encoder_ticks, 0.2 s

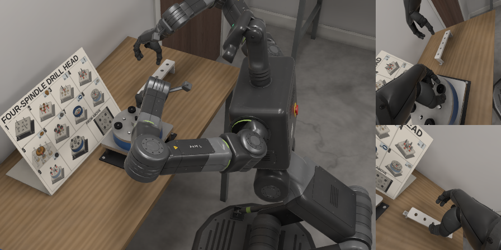R joints 126 52 -90 122 -103 94 -97, 471 -199 182, 0 1 -100, 97 -25 0, 59, tips 15 10 124, 24 84 125, 6 84 125, -10 40 66, -22 39 60. L joints 128 42 -101 128 93 -51 32, 388 32 131, 0 0 -100, -53 85 0, 19, tips 15 -23 124, 15 -70 126, 6 -44 73, -10 -40 66, -22 -40 58. Torso joints 180. Camera -45 1357 1391, 17 -71 -68, -97 -23 0
3477,2634,1018,3434,881,3116,943,59,15,10,124,24,84,125,6,84,125,-10,40,66,-22,39,60,3509,2522,894,3499,3104,1472,2414,19,15,-23,124,15,-70,126,6,-44,73,-10,-40,66,-22,-40,58,180

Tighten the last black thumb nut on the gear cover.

3477,2634,1018,3435,881,3116,943,59,15,9,124,24,83,125,6,83,125,-10,40,66,-22,39,60,3518,2520,897,3499,3104,1463,2436,23,15,-21,125,15,-73,126,6,-44,74,-10,-40,67,-21,-39,59,180
